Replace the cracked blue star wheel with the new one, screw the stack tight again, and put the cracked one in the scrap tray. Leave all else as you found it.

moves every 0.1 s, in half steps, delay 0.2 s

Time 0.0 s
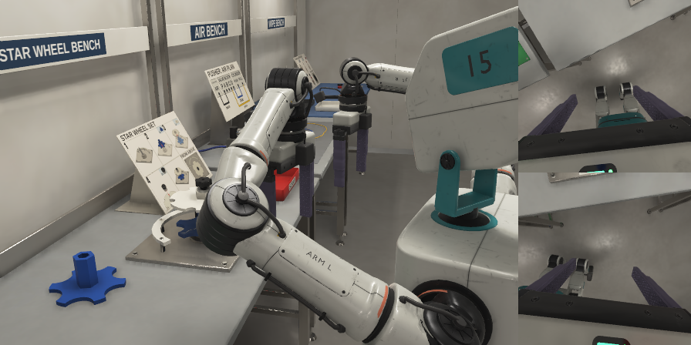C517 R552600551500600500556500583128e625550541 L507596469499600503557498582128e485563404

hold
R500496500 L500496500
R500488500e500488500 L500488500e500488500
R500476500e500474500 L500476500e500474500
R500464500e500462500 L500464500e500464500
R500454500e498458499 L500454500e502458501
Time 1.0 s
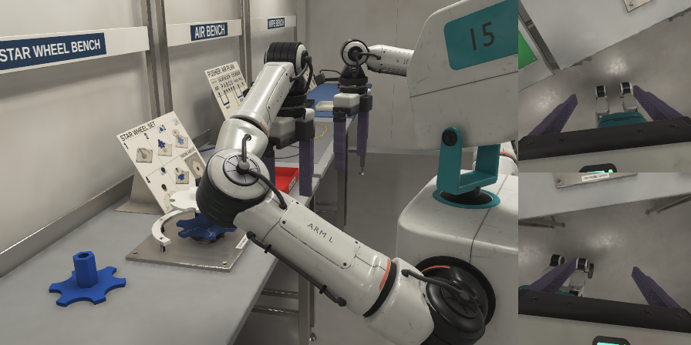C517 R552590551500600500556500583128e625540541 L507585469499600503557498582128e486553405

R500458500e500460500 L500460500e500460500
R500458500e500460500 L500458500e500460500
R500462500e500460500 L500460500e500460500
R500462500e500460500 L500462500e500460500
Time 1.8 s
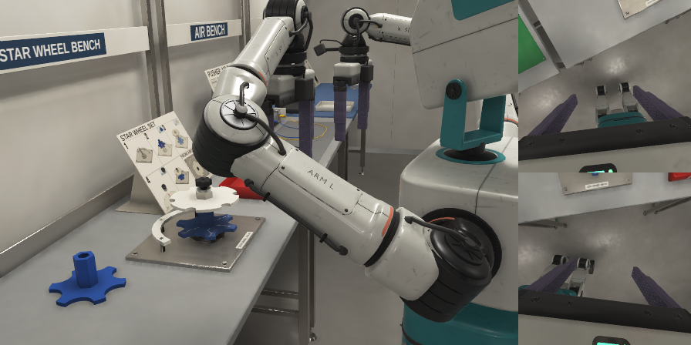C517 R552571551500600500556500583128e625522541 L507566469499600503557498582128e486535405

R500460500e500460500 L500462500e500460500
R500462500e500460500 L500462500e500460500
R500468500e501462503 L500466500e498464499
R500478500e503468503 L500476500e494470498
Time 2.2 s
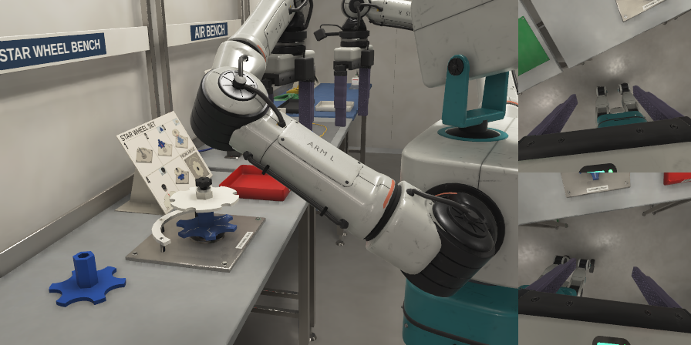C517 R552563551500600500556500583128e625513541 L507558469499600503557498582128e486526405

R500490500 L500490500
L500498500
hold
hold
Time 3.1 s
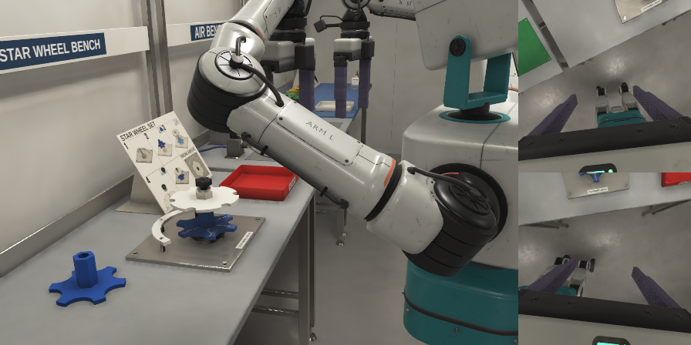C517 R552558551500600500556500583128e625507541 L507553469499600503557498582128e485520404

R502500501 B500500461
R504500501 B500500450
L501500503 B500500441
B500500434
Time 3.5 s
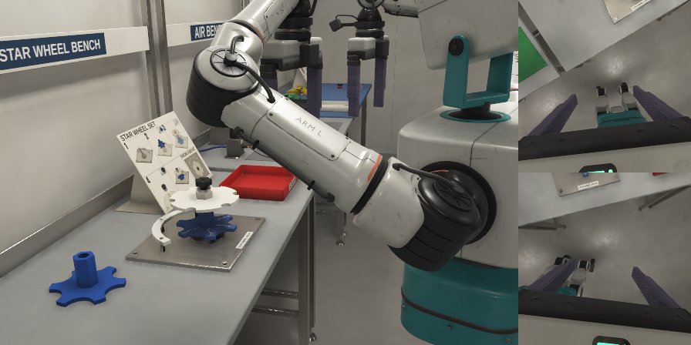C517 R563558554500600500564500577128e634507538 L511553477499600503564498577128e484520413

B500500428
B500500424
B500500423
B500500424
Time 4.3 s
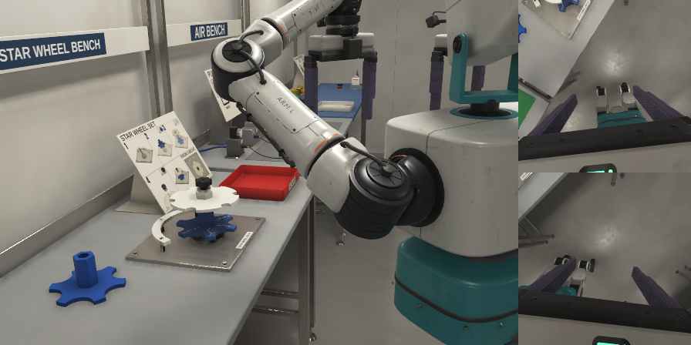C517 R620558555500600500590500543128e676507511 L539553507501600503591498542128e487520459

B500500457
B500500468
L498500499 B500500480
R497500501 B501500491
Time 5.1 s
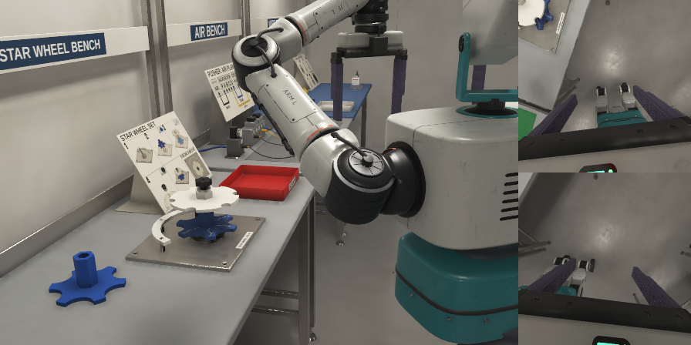C517 R641558549500600500596500526128e691507494 L554553515501600503597498526128e495520481

B549500500
B556500500
B561500500
L499500502 B565500500
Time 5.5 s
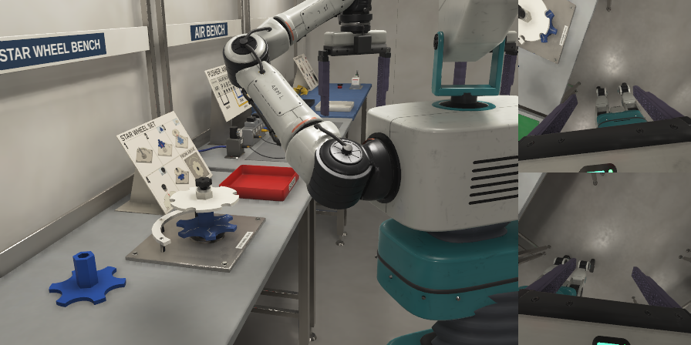C517 R635558567500600500596500527128e686507509 L548553533501600504597498526128e491520496

B565500500
B563500500
B560500501
B554500501
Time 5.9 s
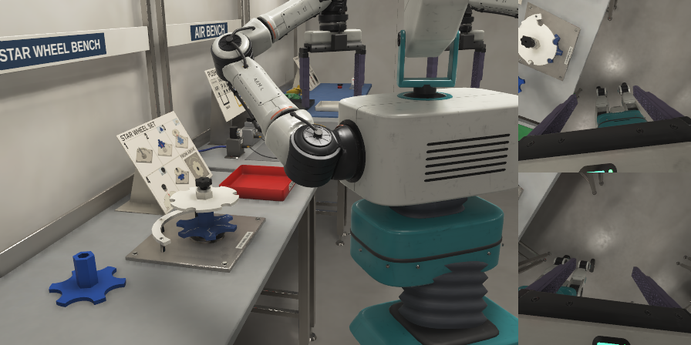C517 R627558595500600500596500527128e678507536 L540553561501600503597498526128e483520522

B546500500
B536500500
B526500500
B514500500
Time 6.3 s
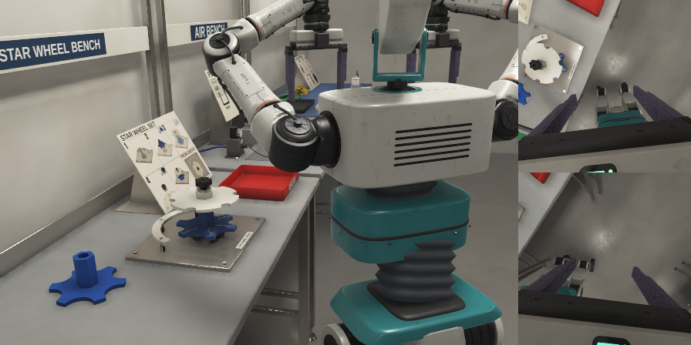C517 R621558617500600500596500527128e671507559 L533553583501600503597498526128e476520545

B505500502
B501500509
B503500520
B505500531
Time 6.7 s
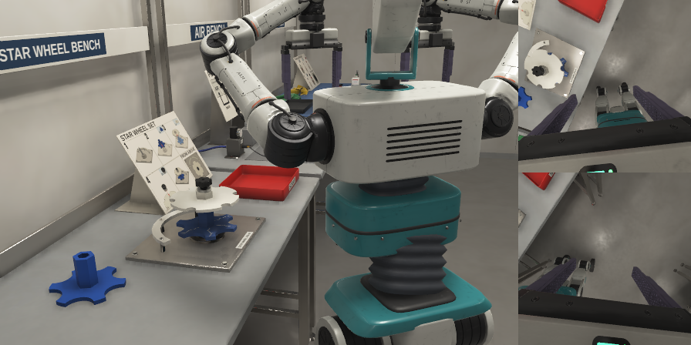C517 R619558622500600500596500527128e669507566 L532553588501600503596498526128e474521552

L497502503 B508500542
R497500501 B510501551
B511501559
B512501566
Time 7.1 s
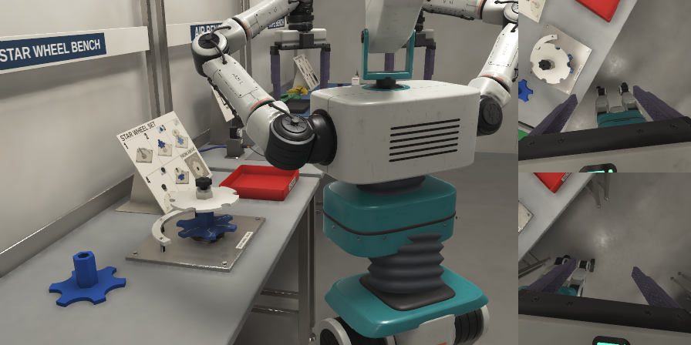C517 R605558628500600500593500537128e663507576 L522553585501600503593498536128e469520545

R498500499 L498500499 B513500571
B513501575
B513501578
R498500499 B514501579
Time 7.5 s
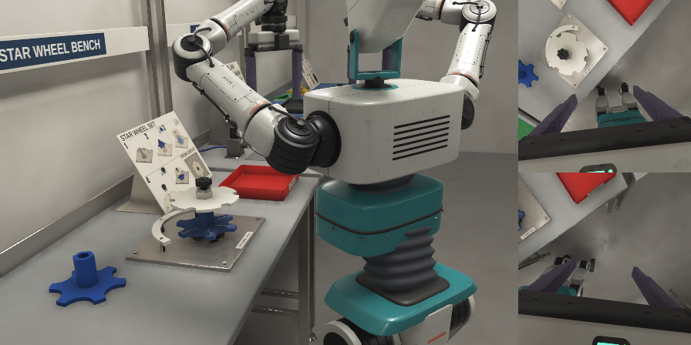C517 R576558637500600500583500555128e644507597 L504553578500600504584498555128e460521529

B514501578
L500500500 B513501575
B512501571
B511501565
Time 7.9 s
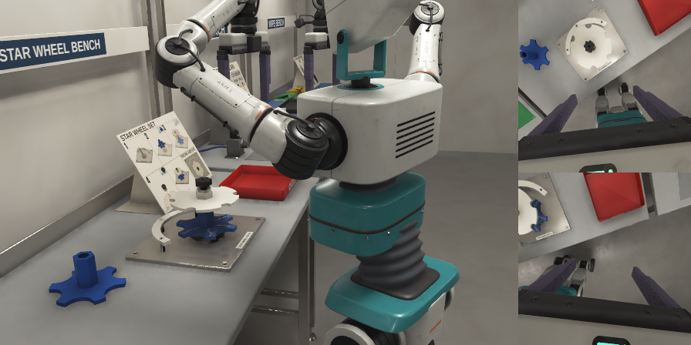C517 R546558640500600500570500571128e616507617 L487553567500600504571498571128e454521508

B510501558
R502500501 B509500550
B507500540
B505500530
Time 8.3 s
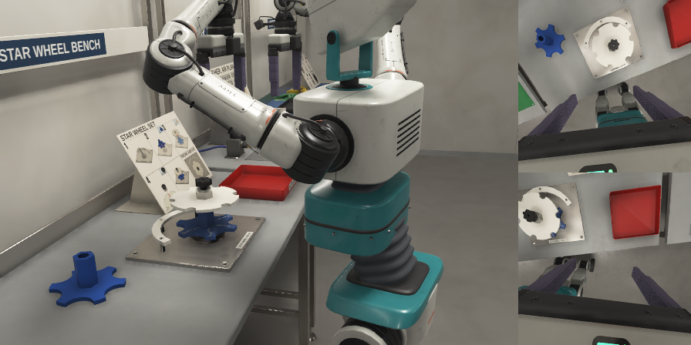C517 R514558636501600500553500585128e590507629 L473553552499600503553498585128e454521489

L502500501 B503500519
R502500501 L501500503 B501500509
R504500501
hold
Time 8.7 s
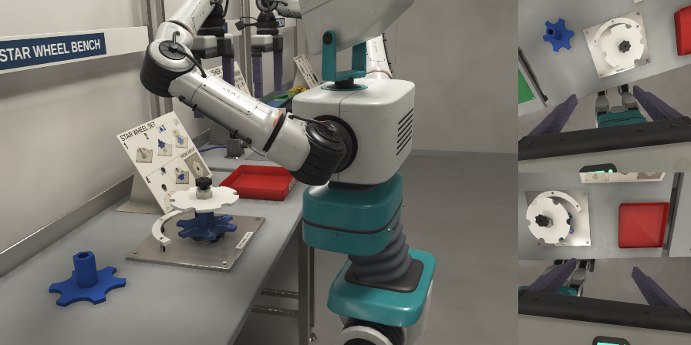C517 R502558633501600500546500589128e577507632 L468553546499600503546498589128e455521480

hold
L500500500
hold
hold
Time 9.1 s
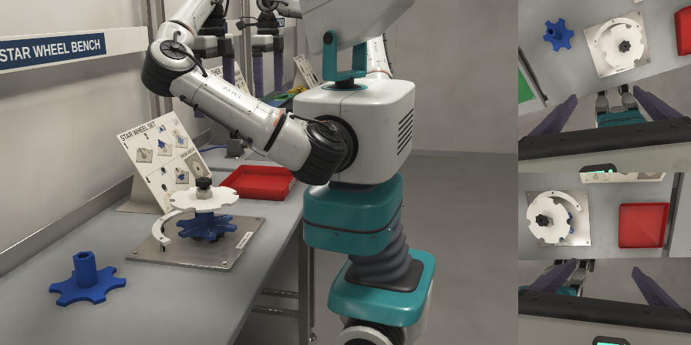C517 R503558633500600500546500589128e578507632 L469553546498600503546498589128e455521480

L493514484500500500460e496500477
L481532467500498500460e492500449
L469552449500494500460e495500422
L462564435500492500500e497502406
L458568427500490500500e494520403
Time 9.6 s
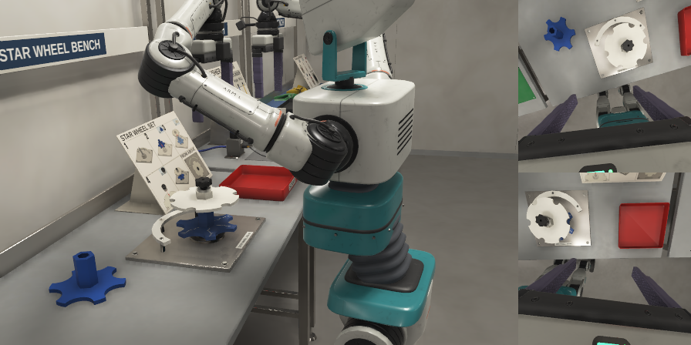C517 R503558633500600500546500589128e577507632 L467556543498600503546498589128e454521474

L453566423500490500460e491538410
L451568424500490500476e491550415
L453570425498490499500e497552421
L457570429498490499500e505550424
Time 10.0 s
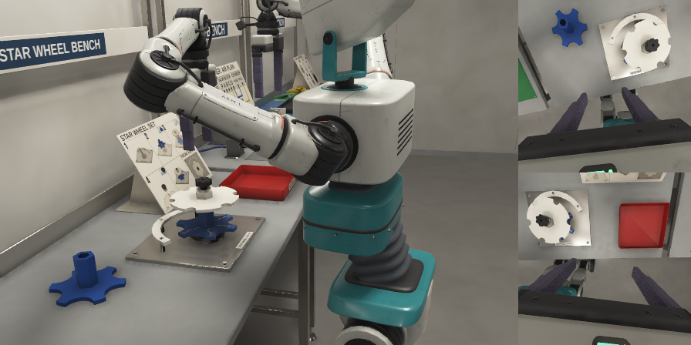C517 R503558633500600500546500589128e577507632 L459569529498600503540498591079e453525454

L462564433500490500500e509546430
L470550447
L478534463
L488518482497498501500
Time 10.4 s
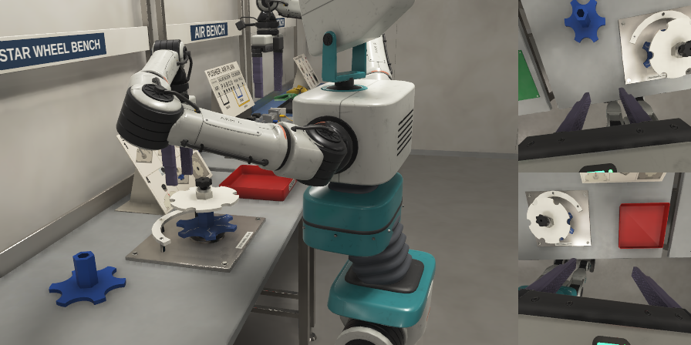C517 R503558633500600500546500589128e577507632 L448586512498600503532497595066e454536437

hold
hold
hold
hold
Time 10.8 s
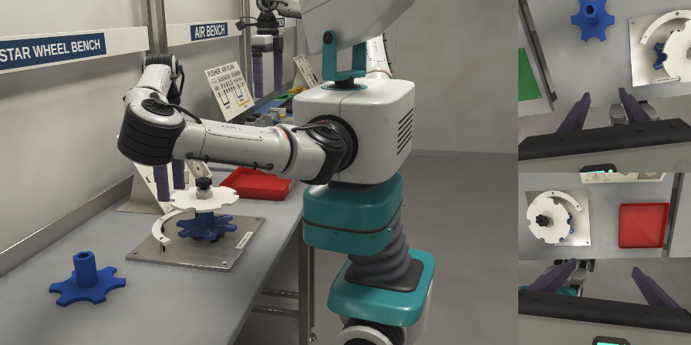C517 R503558633500600500546500589128e577507632 L445591507498600503531498595066e455539433

R502500501
R504498501500502500500
R509498504499504502500
R512496507499506504500
R516496509497506503500e522502500
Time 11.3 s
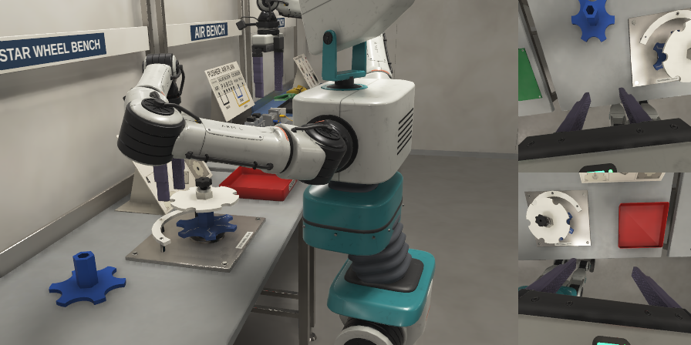C517 R504558633500600500547500588128e578507632 L445590507498600503531498595066e455539433

R520496510497508503500e525502497
R524494510496510505500e530506499
R530494512496512505500e536510502
R532496511493512506500e539512500
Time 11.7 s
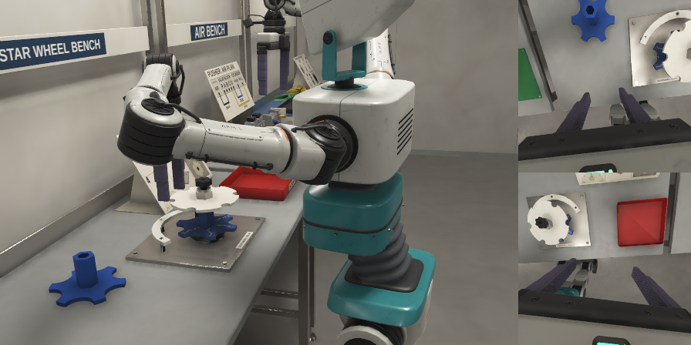C517 R507557635497600498551503586128e582508633 L445591507498600503531498595066e454539433

R533498509491512505500e542516502
R536498508491512507500e544518503
R536502508490514509500e546522503
R535504503488514508500e548528504
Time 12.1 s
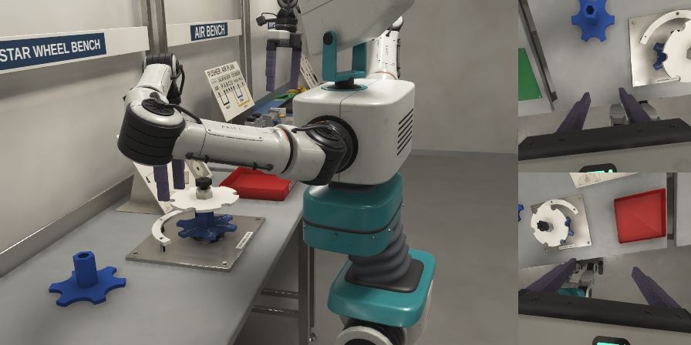C517 R513556637492600494558510581128e591511633 L445590507498600503531498595066e455540433

R535506499486512507500e545532505
R534508496484512508500e545538505
R529512492481510510500e543542506
R525514486481508510500e540546508
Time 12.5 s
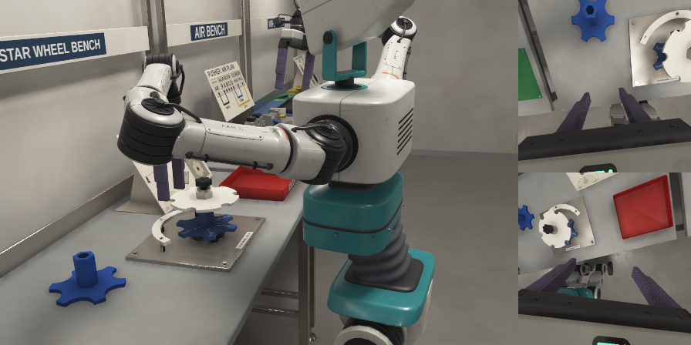C517 R522557638484597484565522572128e602517634 L445590507498600503531498595066e455539433

R521516480479506509500e535552510
R517518474478504511500e528556511
R512518470477500510500e523558513
R505516465477496508500
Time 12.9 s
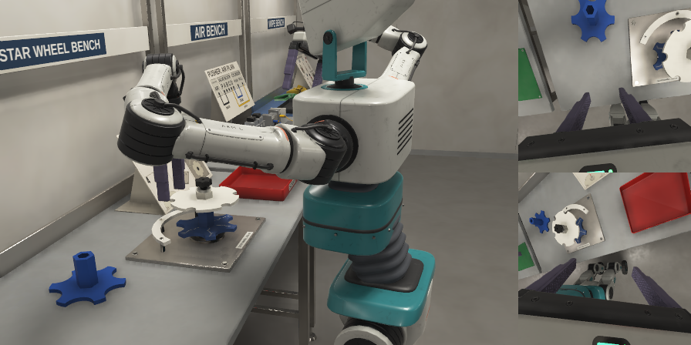C517 R527560635474592471567539564128e611528636 L445590507498600503531498595066e454539433

R499514459477496508500
R492510456479494509500e497562518
R484504459481494510500e487562523
R478498463484496508500e477556525
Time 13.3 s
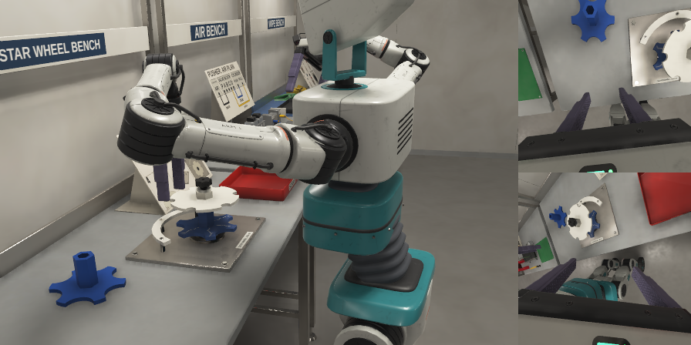C517 R528563627468584455562554557128e615541639 L445590507498600503531498595066e454539433

R468488468485500509500e468550526
R457480472487504510500e460544525
R448472479489506511500e454536524
R441460485490510513500e450526523 Le502496501
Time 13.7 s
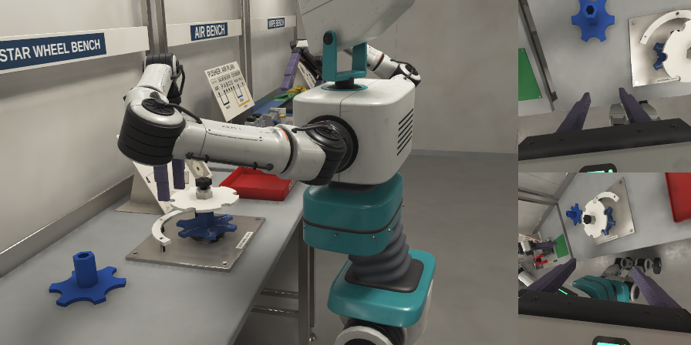C517 R522562619463575445557565551128e610553644 L445590507498600503531498595066e454539433

R437450485490514513500e446514521
R432440481491516511500e438504520 Le502498501
R433436479492516510500e439492517
R435436474494514509500e438484514 Le502498501
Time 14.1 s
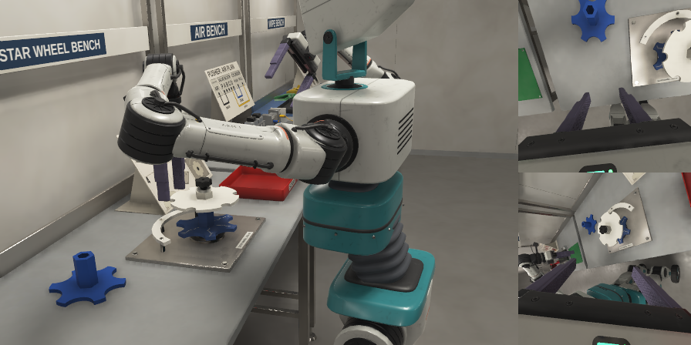C517 R510553616453568444555573541128e599559650 L445590507498600503531498595066e455539433

R434438465493514506500e431474511
R427450457493514497500e422466507 Le498508499
R416476451491512485500e411458501
R413508448493512474500e405458494
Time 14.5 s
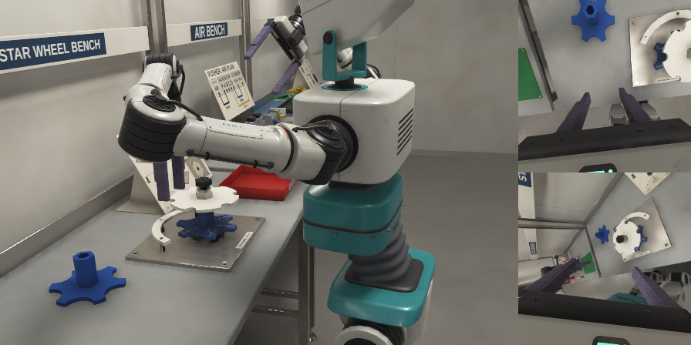C517 R495539609445563446556576532128e583556653 L445590507497600503531498595066e455538433

R417536449496514466500e406462486
R424558452500514461500e409468480
R432572455503514460500e413474476
R441580459508516460500e419476472
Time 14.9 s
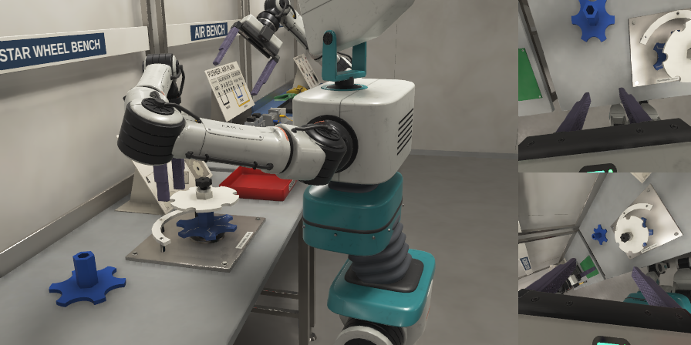C517 R479542599453571448572565524128e562546652 L445590507498600503531498595066e455539433

R450584463513516462500e424480465
R458580466516516466500e429480463
R464576472518518471500e436484461
R470570477519518473500e442484462
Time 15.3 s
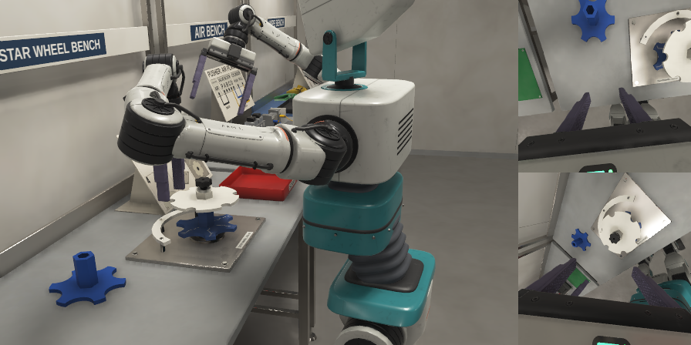C517 R465561589474587459592535517128e544541645 L445591507498600503531498595066e455539433

R478564480520516478500e447486461
R481556484521514480500e455486462
R483552489521514485500e459488462
R486546492520514487500e465490464
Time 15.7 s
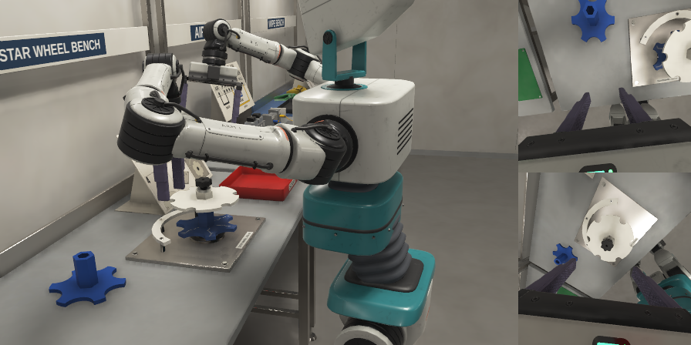C517 R459575584488596475599514509128e530537636 L445590507498600503531498595066e455539433

R489538496518512488500e470490468
R491532496516510492500e475492471
R492526499515508495500e480494475
R494522500512508496500
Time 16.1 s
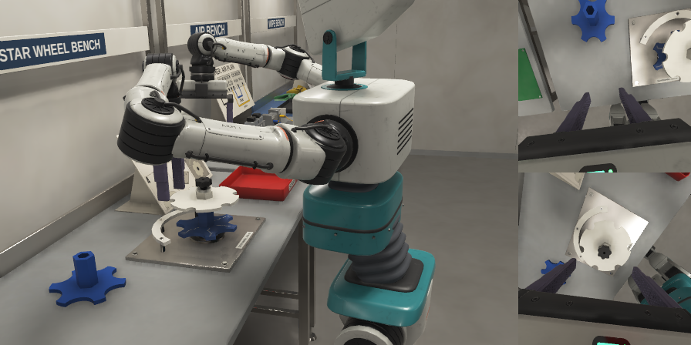C517 R456585582497599489600503500128e522535628 L445590507498600503531498595066e455539433

R496514500510506496500
R498512499508504497500
R498506499
hold
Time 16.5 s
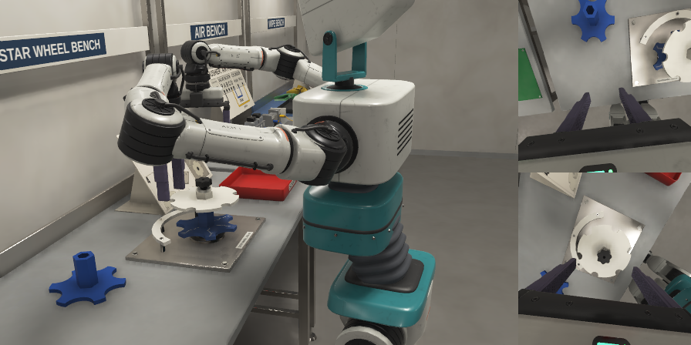C517 R455589582500600499600500495128e518534623 L445590507498600503531498595066e455539433

hold
R500512500500532500460
R500524500500568500460 L500502500
R499526502500588500460
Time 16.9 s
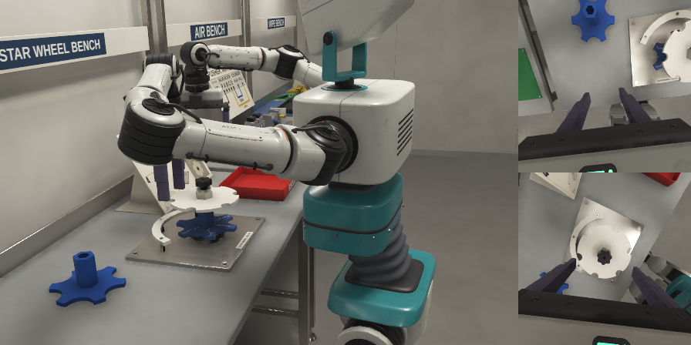C517 R455590582500600500600500495128e517534622 L445590507498600503531498595066e455539433

R500522500500596500500e504492501
R502520501500600500500e504488500
R500520500500602500460
R500520500500602500474
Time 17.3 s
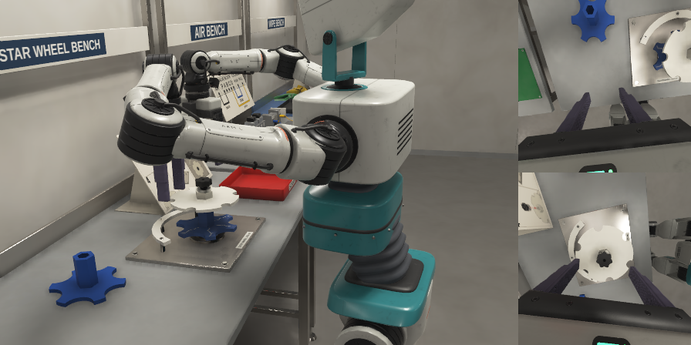C517 R456595582500600500573500432103e518534623 L445591507498600503531498595066e455539433

R500520500500602500500
R500520500499602502500
R500518500500602500500
R500518500500602500500
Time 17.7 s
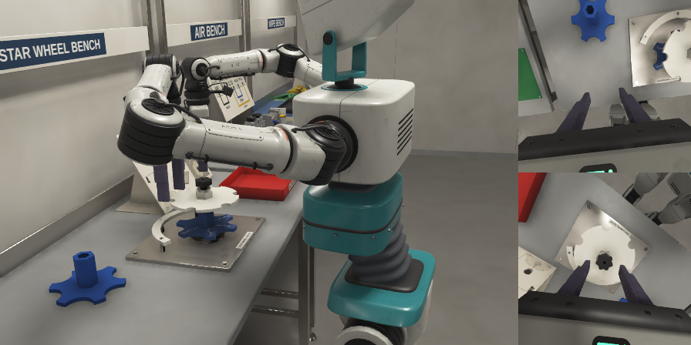C517 R456599582500600500514500401066e518532622 L445591507498600503531498595066e455539433

R498518499500602500500e501484492
R501520498500602500500
R501520498500602500500
R500520500500602500500
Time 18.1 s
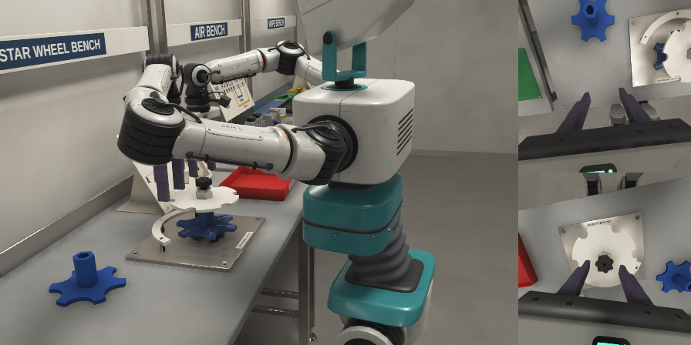C517 R456604581500600500434500425066e519530622 L445591507498600503531498595066e455539433

R500520500500602500500
R500520500500602500500
R500520500500598500500
R500522500500580500500
